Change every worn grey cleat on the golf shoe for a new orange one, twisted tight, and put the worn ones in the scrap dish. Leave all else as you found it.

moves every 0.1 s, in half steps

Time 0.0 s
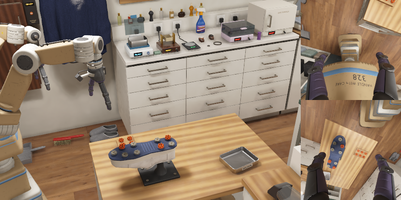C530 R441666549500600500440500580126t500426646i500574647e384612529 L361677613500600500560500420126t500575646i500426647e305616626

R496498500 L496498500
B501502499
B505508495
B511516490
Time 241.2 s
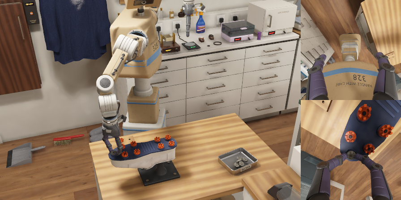C530 R449721532499600500575501434017t500483645i500517646e466627586 L545652709500600500486500401126t500575646i500426647e510588764

R499502504500476500500e506514493
hold
R499502504500494500500
hold
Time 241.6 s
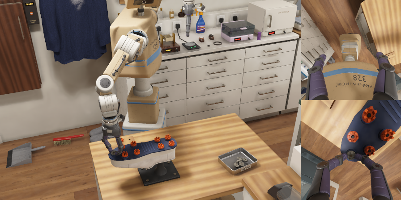C530 R449721532499600500581501441017t500483645i500517646e468628585 L545652709500600500486500401126t500575646i500426647e511587764

hold
R499502504501486498500t500519492i500472486
R499500504501470498500t500515494i500477490
R499500502500456500500t500513495i500481492e506522493
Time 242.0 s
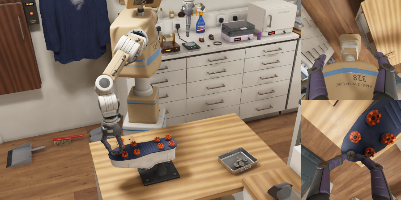C530 R450721532500600500589500454018t500483645i500517646e467628585 L545652709500600500486500401126t500575646i500426647e511587764

R499500504500446500500t500511496i500483493
R499500504500434500500t500510497i500486495
R499500504500426500500t500509497i500487495
R499500504500424500500t500509497i500488496
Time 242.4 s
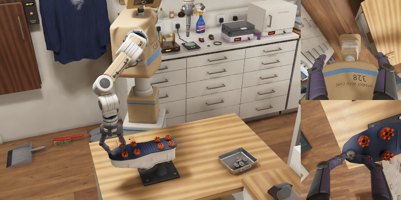C530 R451721532499600499600501503019t500482646i500518646e470632584 L545652709500600500486500401126t500575646i500426647e510587764

R499500504501424498500t500508497i500489496
R497500503501422498500i500490497
R497500503500422500500t500508498
R499502504500422500500t500507498
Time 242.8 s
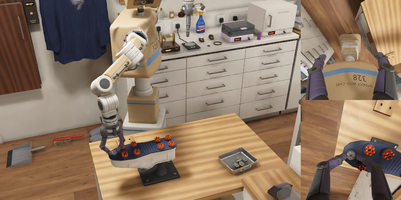C530 R451721532499600499582501557019t500482646i500518646e470635583 L545652709500600500486500401126t500575646i500426647e510587764

R499500504500424500500
R499500504500422500500
R499502504500422500500
R499502504500422500500i500490497e492510500
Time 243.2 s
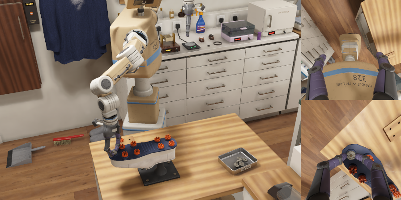C530 R452721533499600499537501593020t500482646i500519646e471638583 L545652709500600500486500401126t500575646i500426647e510587764

R499502504501424498500e492502500
R497500503501424498500e492500500
R497502503500422500500
R498502506500424500500e498506499
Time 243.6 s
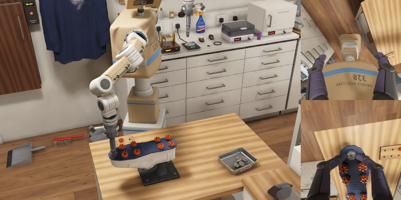C530 R452721534500600500481500598020t500482646i500519646e470638583 L545652709500600500486500401126t500575646i500426647e510588764

R499500504500422500500
R497500503500422500500e494506498
R497502503500422500500e496502499
R497502503500424500500
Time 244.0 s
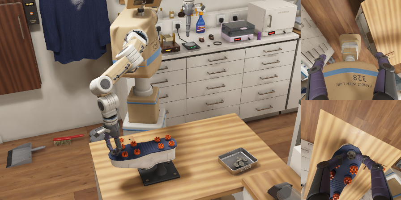C530 R451721535500600500431500572020t500483646i500519647e470637583 L545652709500600500486500401126t500575646i500426647e510587764

R497502503500422500500e496506499
R497502503500422500500e498500501
R497502503500422500500
R497500503500424500500e496506499
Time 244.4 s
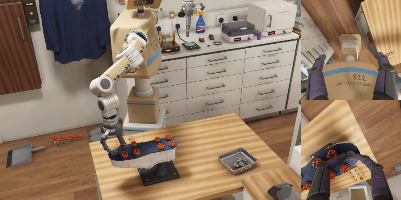C530 R450721535500600500403500523020t500482646i500519646e470638583 L545652709500600500486500401126t500575646i500426647e510588764

R497502503500422500500
R497502503500422500500e496504499
R497502503500422500500
R497500503500422500500e494502500
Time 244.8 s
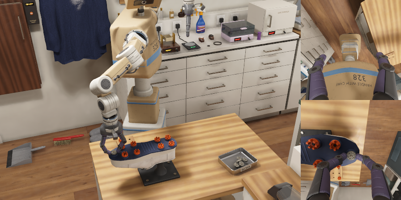C530 R449721535500600500406500466020t500482646i500519646e470638583 L545652709500600500486500401126t500575646i500426647e510588764

R498500501500424500500e496498501
R498502501500422500500
R498502501500422500500e496504499
R497502503500422500500
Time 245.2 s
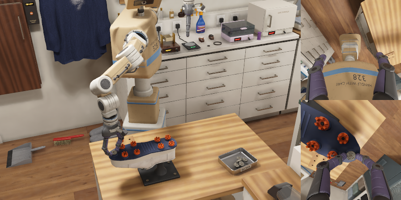C530 R449721534499600500440500420020t500482646i500519646e470638583 L545652709500600500486500401126t500575646i500426647e510588764

R499500504500424500500e496504499
R499502502500436500500
R499502502500450500500e494502500
R497500503500472500500
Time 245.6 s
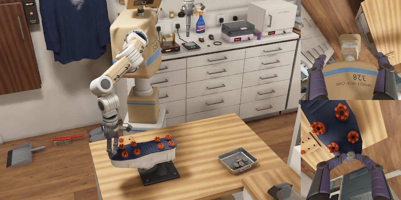C530 R448721533499600500479500402020t500482646i500518646e470638583 L545652709500600500486500401126t500575646i500426647e510588764

hold
hold
hold
R499496504
hold
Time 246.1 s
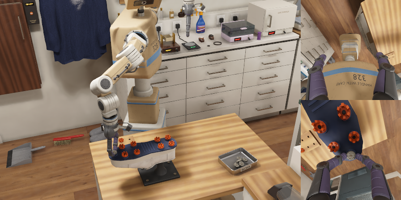C530 R448721533499600500481500402020t500482646i500518646e470637583 L545652709500600500486500401126t500575646i500426647e510588764

hold
hold
R499496504
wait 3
Rt500506498
R499500504t500503499i500495498
R499502504t500499500i500501500
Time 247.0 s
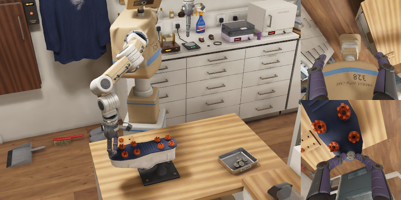C530 R448721533499600500481500402021t500481646i500519646e470637583 L545652709500600500486500401126t500575646i500426647e510588764

R499504504t500498500i500502500
Rt500498500i500502500
hold
hold
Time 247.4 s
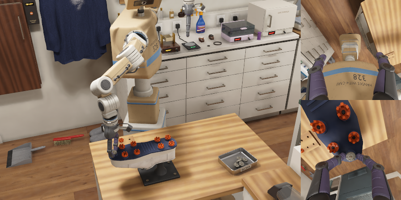C530 R449722533499600500481500402025t500479646i500521646e470638583 L545652709500600501486501401126t500575646i500426647e510588764

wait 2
Rt500501500i500499500
Rt500505500i500495500
hold
Rt500501500i500499500
Rt500506498i500491497
Rt500512495i500482493
Rt500517492i500476489
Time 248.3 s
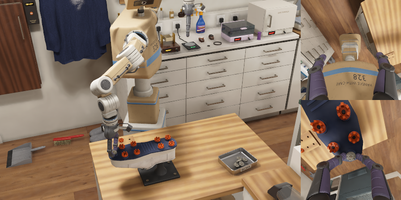C530 R448722533499600500481500402020t500481646i500518646e470638583 L545652709500600500486500401126t500575646i500426647e510588764

Ri500477490
Rt500517493i500476490
hold
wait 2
R499496504
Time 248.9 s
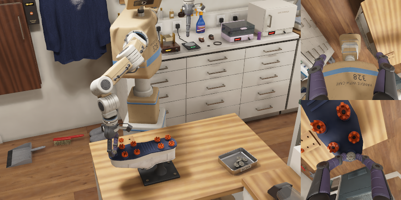C530 R448722533499600500481500402019t500482646i500518646e470638583 L545652709500600500486500401126t500575646i500426647e510588764

R499494504
R499492504
R499492504
R499492504
